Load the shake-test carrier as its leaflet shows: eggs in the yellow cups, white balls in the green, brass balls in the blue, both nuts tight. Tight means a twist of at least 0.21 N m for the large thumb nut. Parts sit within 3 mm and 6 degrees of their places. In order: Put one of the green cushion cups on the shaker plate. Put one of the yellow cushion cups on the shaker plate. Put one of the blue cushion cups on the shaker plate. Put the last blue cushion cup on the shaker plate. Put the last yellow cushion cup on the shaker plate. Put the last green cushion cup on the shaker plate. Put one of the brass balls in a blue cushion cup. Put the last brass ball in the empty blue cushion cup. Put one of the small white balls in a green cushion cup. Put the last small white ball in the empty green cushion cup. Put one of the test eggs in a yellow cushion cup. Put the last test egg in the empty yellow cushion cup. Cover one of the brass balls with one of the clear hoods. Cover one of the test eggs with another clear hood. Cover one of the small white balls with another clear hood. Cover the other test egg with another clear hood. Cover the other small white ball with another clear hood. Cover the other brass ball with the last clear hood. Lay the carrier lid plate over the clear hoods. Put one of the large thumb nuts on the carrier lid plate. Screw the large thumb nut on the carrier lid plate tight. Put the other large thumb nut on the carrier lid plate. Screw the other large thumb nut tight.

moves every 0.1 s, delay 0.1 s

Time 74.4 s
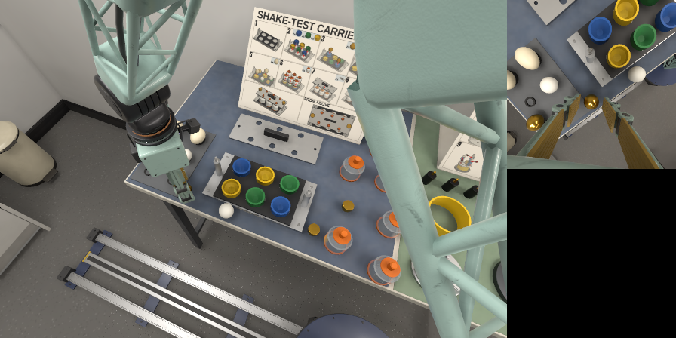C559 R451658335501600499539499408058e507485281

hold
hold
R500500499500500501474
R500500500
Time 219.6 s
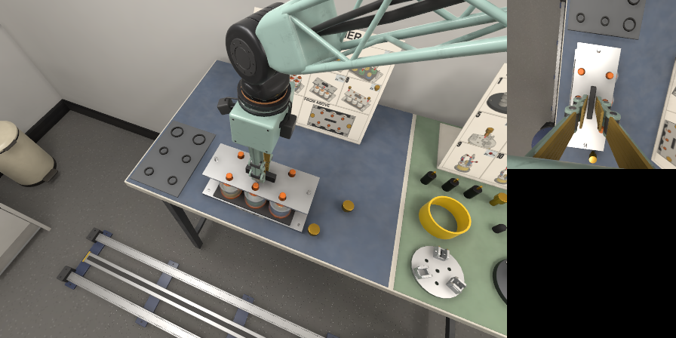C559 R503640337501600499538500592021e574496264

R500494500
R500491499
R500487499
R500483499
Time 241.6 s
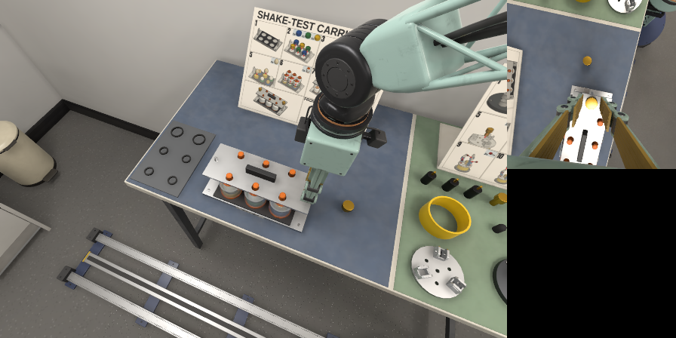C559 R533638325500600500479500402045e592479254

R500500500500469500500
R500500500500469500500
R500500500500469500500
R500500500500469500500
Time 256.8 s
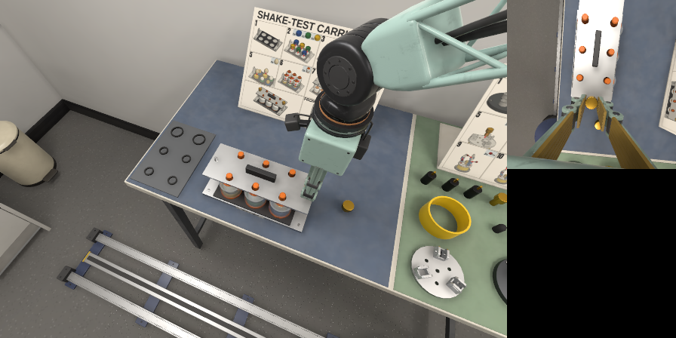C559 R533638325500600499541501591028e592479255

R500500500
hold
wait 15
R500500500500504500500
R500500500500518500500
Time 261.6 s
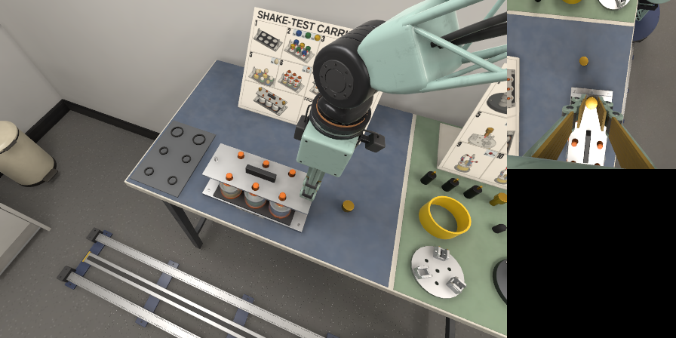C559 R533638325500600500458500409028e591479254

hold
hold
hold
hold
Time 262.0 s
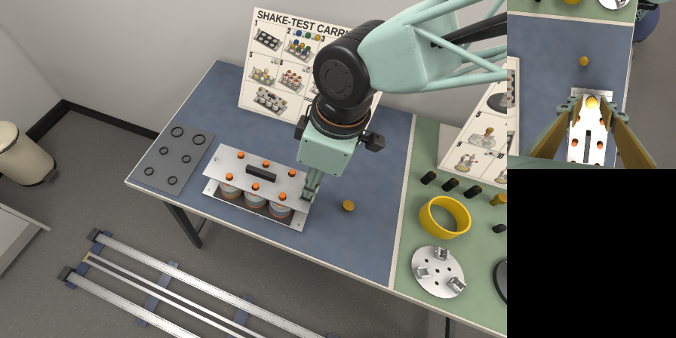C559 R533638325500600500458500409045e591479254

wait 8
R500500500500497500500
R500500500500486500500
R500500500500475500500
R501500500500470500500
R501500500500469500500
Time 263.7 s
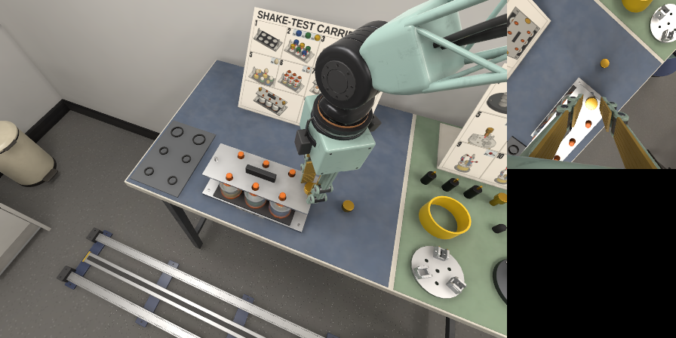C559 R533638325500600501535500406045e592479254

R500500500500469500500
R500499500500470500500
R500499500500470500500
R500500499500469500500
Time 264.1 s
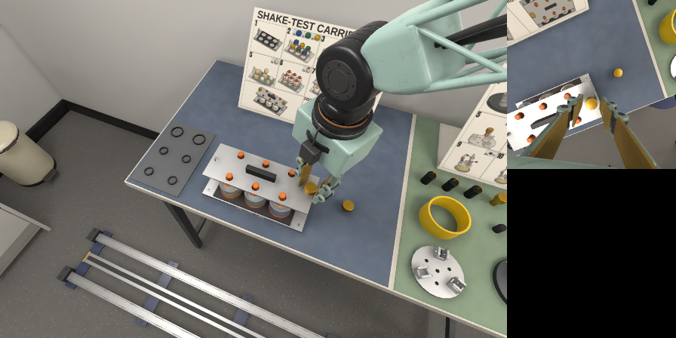C559 R533638325500600501569501427045e592479254

R500501500500469500500
R500500500500470500500
R500500500500470500500
R499500499500469500500
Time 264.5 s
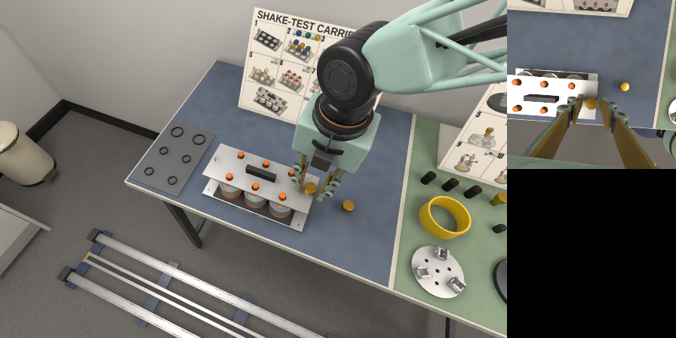C559 R533638325499600500594501466045e592479254

R499500500500469500500
R500500500500469500500
R501500500500469500500
R500500500500470500500
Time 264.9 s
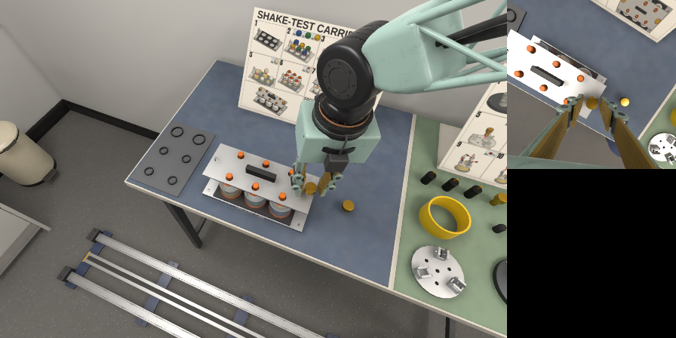C559 R533638325499600500599501512045e592479254

R500500500500470500500
R500500500500469500500
R501500501500469500500
R500500501500469500500
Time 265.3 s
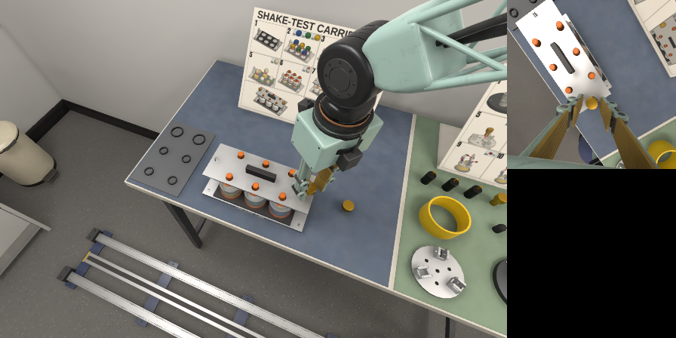C559 R533638325499600500583501555045e592479254

R500500500500470500500
R500500500500470500500
R500500500500472500500
R500500500500483500500
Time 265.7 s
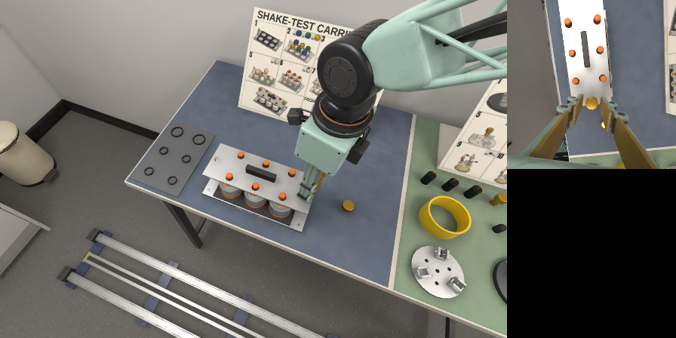C559 R533638325499600499546501589045e592479255

hold
R500500500
hold
hold
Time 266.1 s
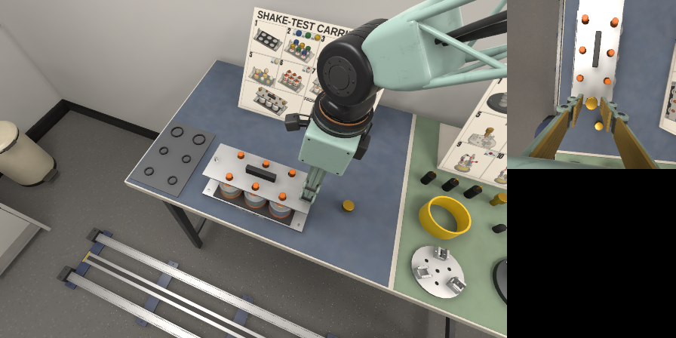C559 R533638325499600499542501591045e592479255

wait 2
R500500500500500500460
R500500500500500500460
R500500500500500500460
R500500500500500500466
hold
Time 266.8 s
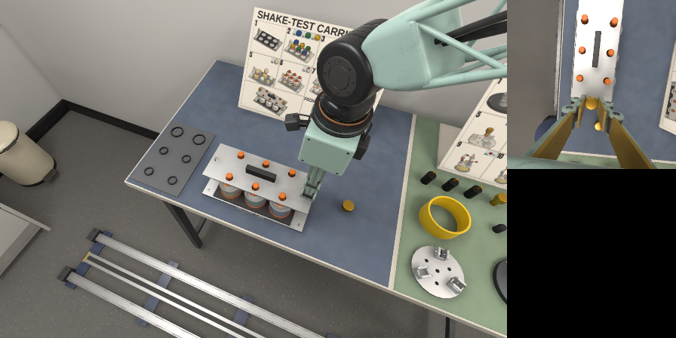C559 R533638325499600500542501591029e592479255

hold
hold
hold
hold
hold
R500500500
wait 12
R500500500500503500500
R500500500500516500500
R500500500500530500500
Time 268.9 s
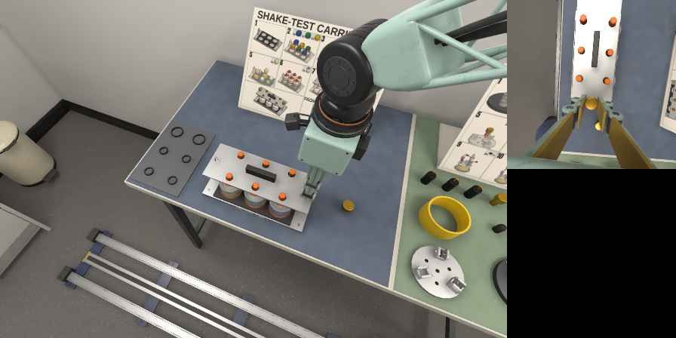C559 R533638325499600500556501583028e592479255

R500500500500536500500
R500500500500536500500
R500500500500536500500
R500500500500536500500
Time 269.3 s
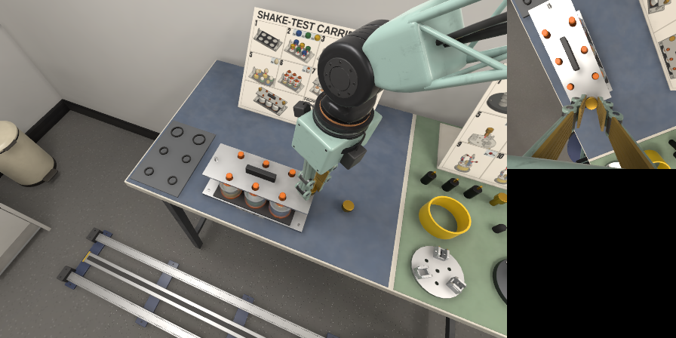C559 R533638325499600500588501548028e592479254

R500500500500536500500
R500500500500536500500
R500500500499536500500
R500500500499536500500
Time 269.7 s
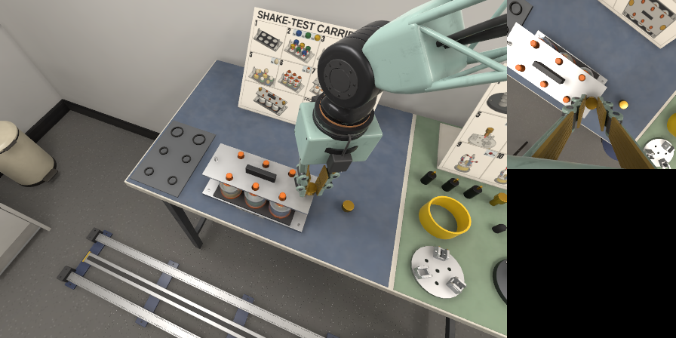C559 R533638325499600500600501495028e592479254

R500500500500536500500
R500500500500536500500
R500500500500536500500
R500500500500536500500
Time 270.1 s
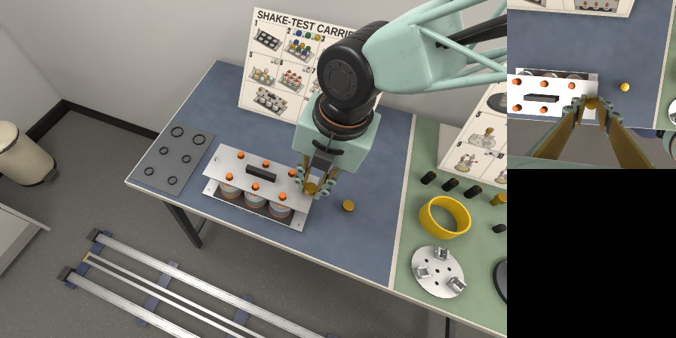C559 R533638325499600500583501444028e592479254

R500500500500536500500
R500500500500536500500
R500500500500536500500
R500500500500536500500
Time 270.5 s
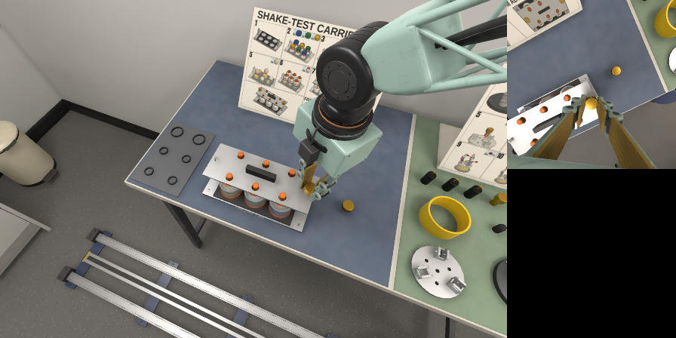C559 R533638325500600501536500407028e592479254

R500500500500536500500
R500500500500536500500
R500500500500536500500
R500500500500536500500
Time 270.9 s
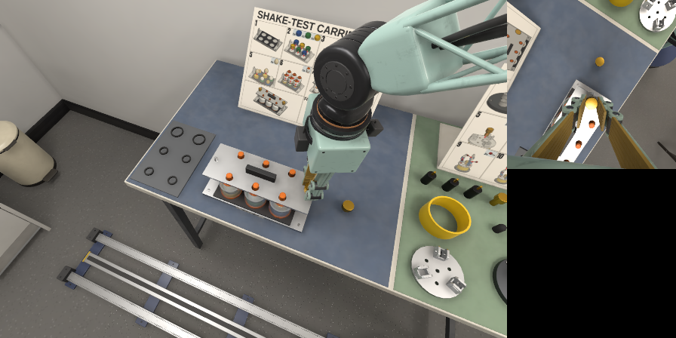C559 R533638325500600501489501401028e591479254

R500500500500533500500
R500500500500521501500
hold
R500500500500501500500
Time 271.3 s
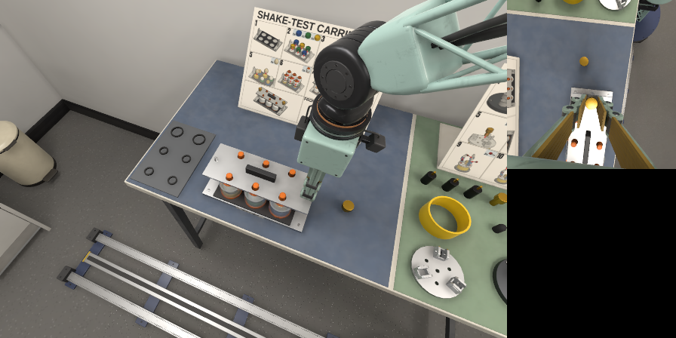C559 R533638325500600501458500409028e592479254

hold
hold
R500500500500500500516
hold
hold
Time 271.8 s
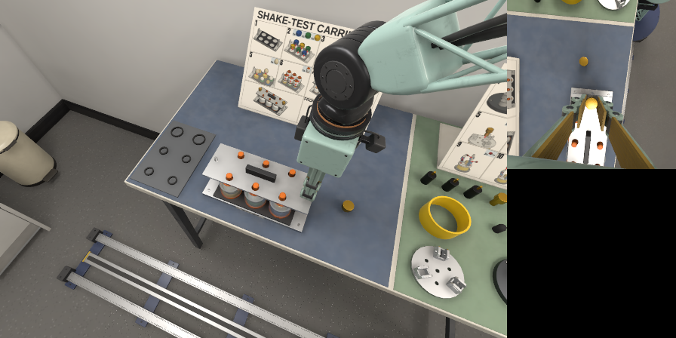C559 R533638325500600500458501409028e591479254

hold
hold
hold
hold
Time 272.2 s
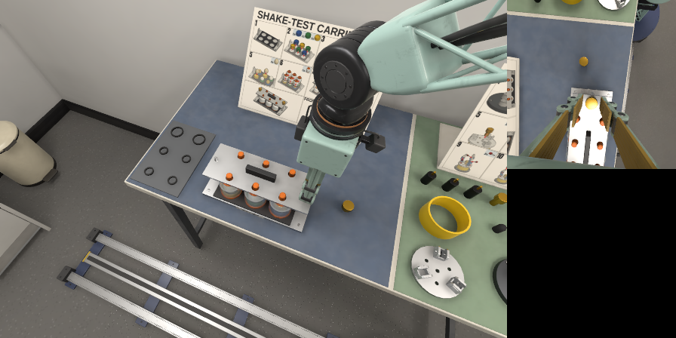C559 R533638325500600500458501409045e591479254

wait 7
R500500500500493500500
R500500500500481500500
R500500500500472500500
R500500500500469500500
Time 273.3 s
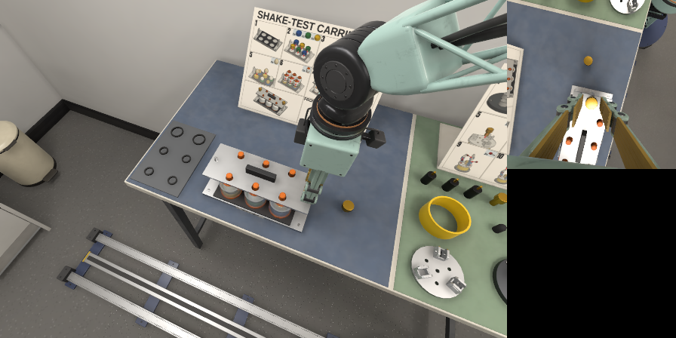C559 R533638325500600500481501402045e591479254

R500500500500469500500
R500500500500469500500
R500500500500469500500
R500500500500470500500
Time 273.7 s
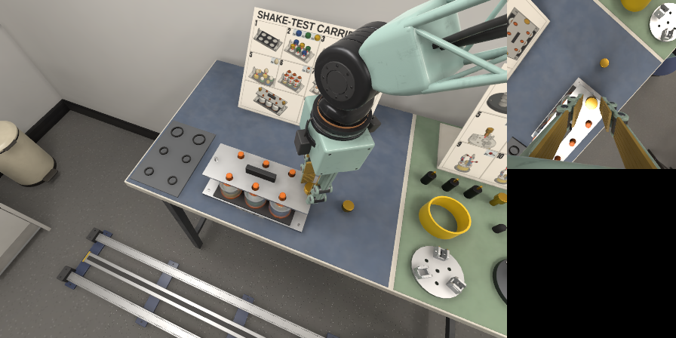C559 R533638325500600501533501406045e592479254

R500500500500470500500
R500500500500469500500
R500500500500469500500
R500500500500469500500
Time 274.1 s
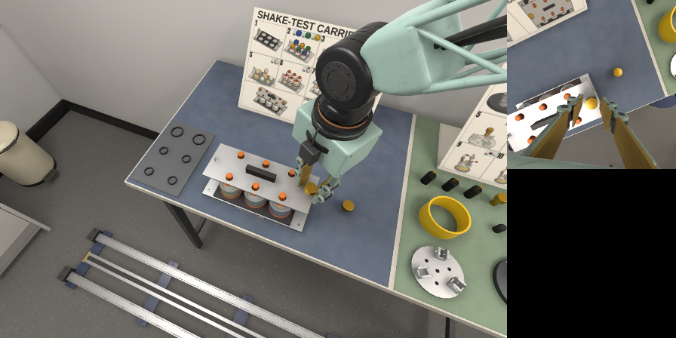C559 R533638325500600501568501427045e592479254

R500500500500470500500
R500500500500470500500
R500500500500469500500
R500500500500469500500
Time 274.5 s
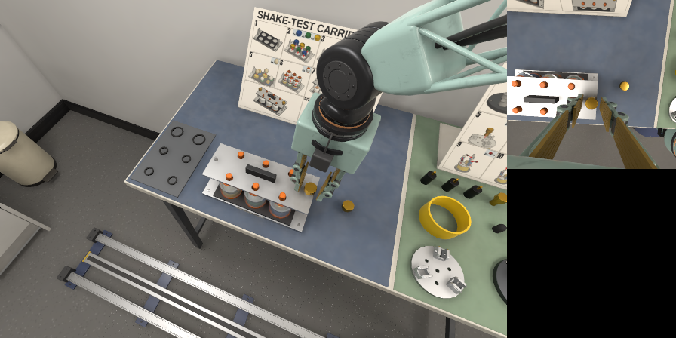C559 R533638325499600500596501471045e592479254

R500500500500469500500
R500500500500470500500
R500500500500470500500
R500500500500469500500
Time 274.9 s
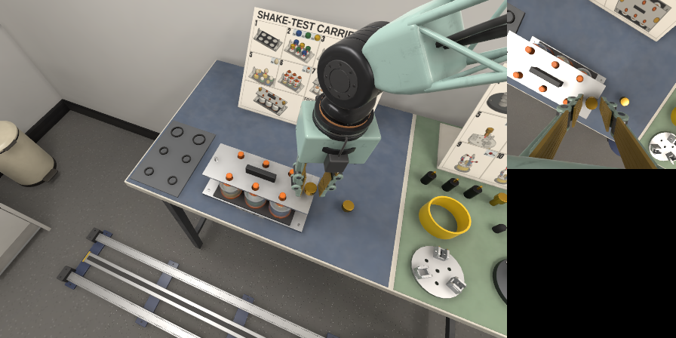C559 R533638325499600500599501516045e592479254

R500500500500469500500
R500500500500469500500
R500500501500470500500
R500500501500470500500
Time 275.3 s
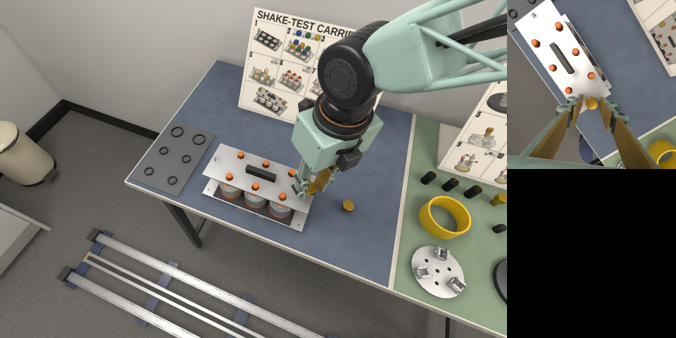C559 R533638325499600500584501554045e592479254

R501500500500469500500
R501500500500469500500
R500500500500470500500
R500500500500476500500
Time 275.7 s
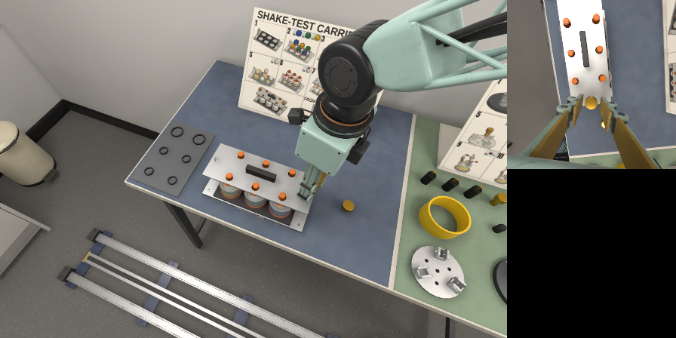C559 R533638325499600499547501588045e592479255

hold
R500500500500498500500
hold
hold
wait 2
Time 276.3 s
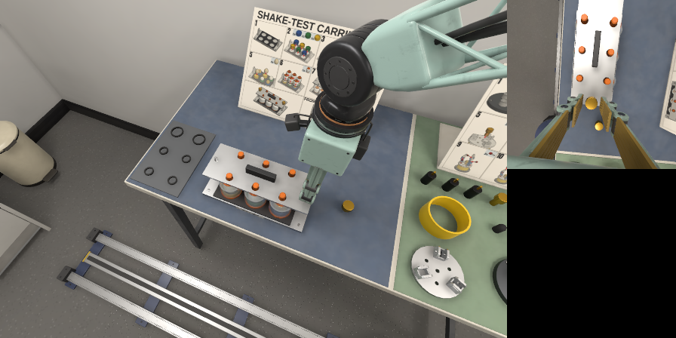C559 R533638325499600499542501591045e592479255

hold
R500500500500500500460
R500500500500500500460
R500500500500500500460
hold
R500500500500500500467
hold
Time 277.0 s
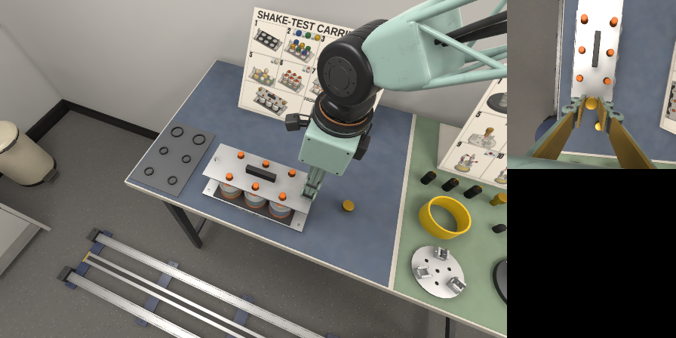C559 R533638325499600499542501591029e592479255

hold
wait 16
R500500500500508500500
R500500500500522500500
R500500500500533500500
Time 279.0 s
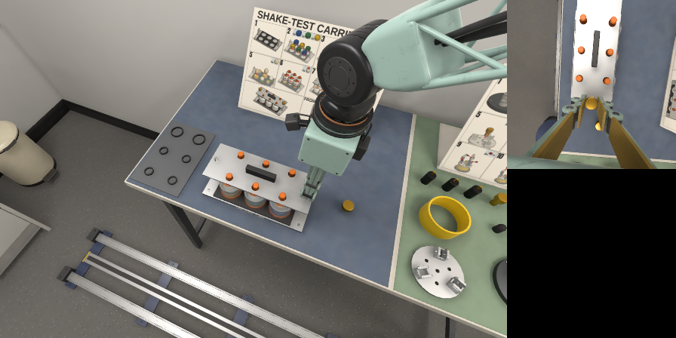C559 R533638325499600500550501587028e592479255

R500500500500536500500
R500500500500536500500
R500500500500536500500
R500500500499536500500
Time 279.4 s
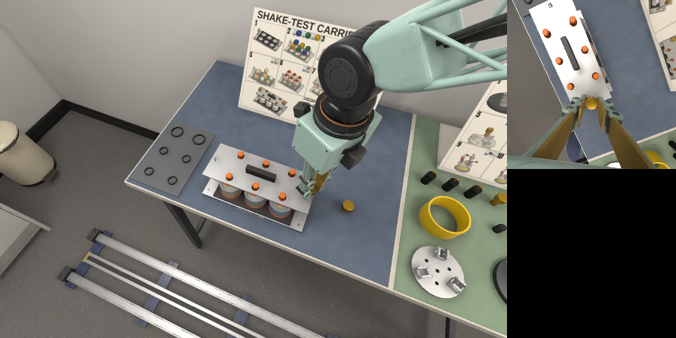C559 R533638325499600500591501542028e592479254

R500500500499536500500
R500500500500536500500
R500500500500536500500
R500500500500536500500
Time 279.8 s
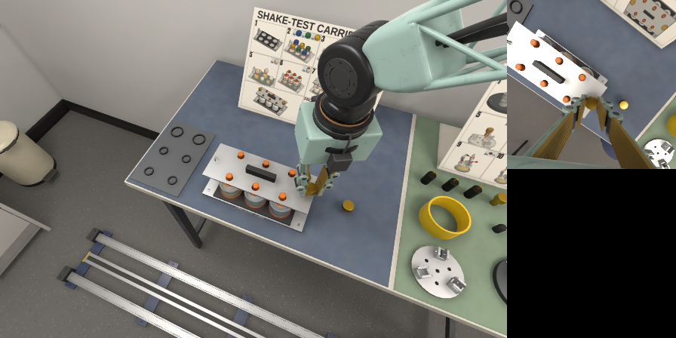C559 R533638325499600500599501490028e592479254

R500500500500536500500
R500500500500536500500
R500500500500536500500
R500500500500536500500
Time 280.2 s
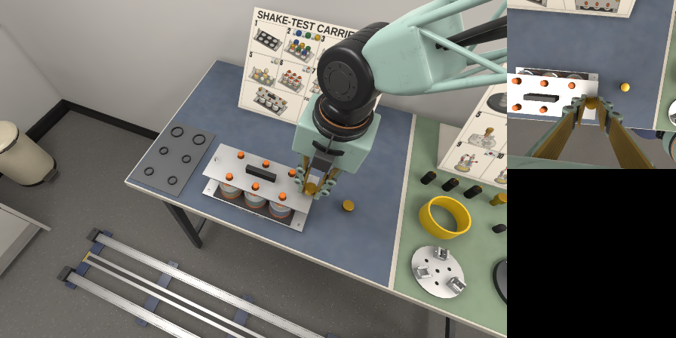C559 R533638325499600501584501445028e592479254

R500500500500536500500
R500500500500536500500
R500500500500536500500
R500500500500536500500
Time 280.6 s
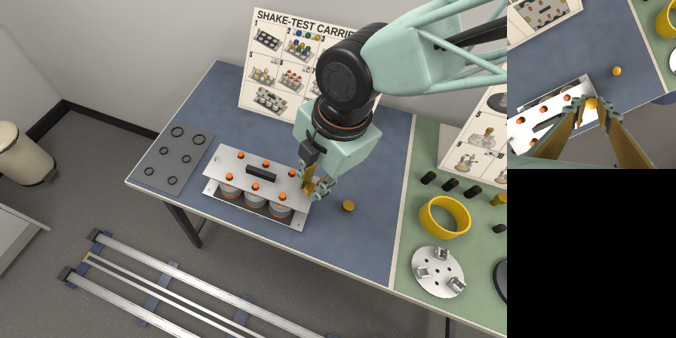C559 R533638325500600501537501407028e592479254

R500500500500536500500
R500500500500536500500
R500500500500536500500
R500500500500536500500
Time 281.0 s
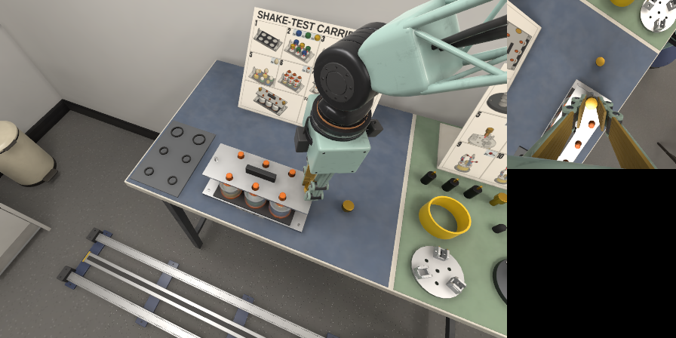C559 R533638325501600501483501401028e591479254

R500500500500529500500
R500500500500515500500
hold
hold
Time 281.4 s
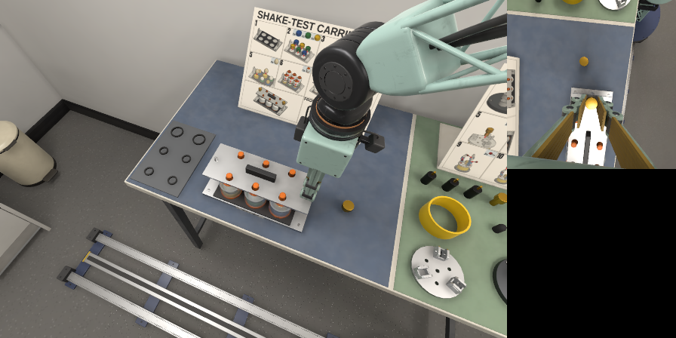C559 R533638325501600501458501409028e591479254

R500500500500500500516
hold
hold
hold
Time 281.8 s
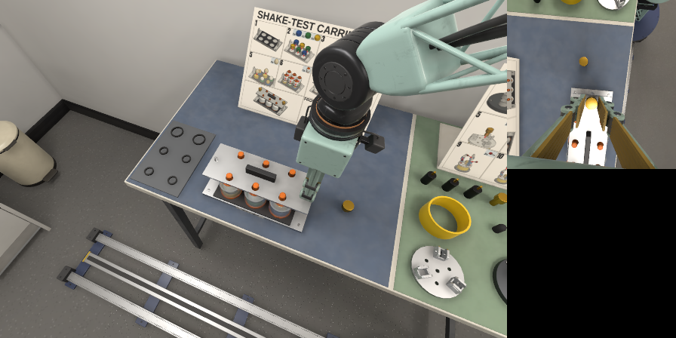C559 R533638325501600501458501409044e591479254

hold
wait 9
R500500500500494500500
R500500500500482500500
R500500500500473500500
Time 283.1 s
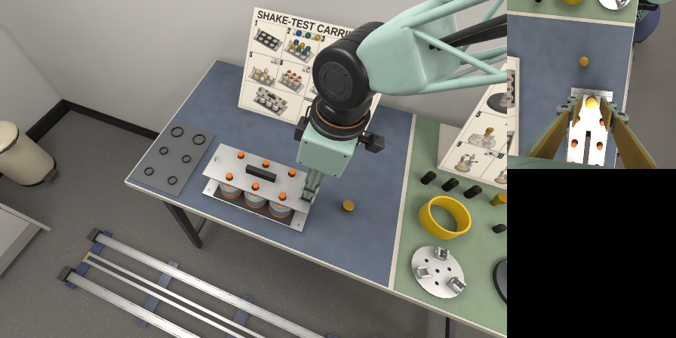C559 R533638325501600501469501405045e591479254

R500500500500469500500
R500500500500469500500
R500500500500469500500
R500500500500469500500
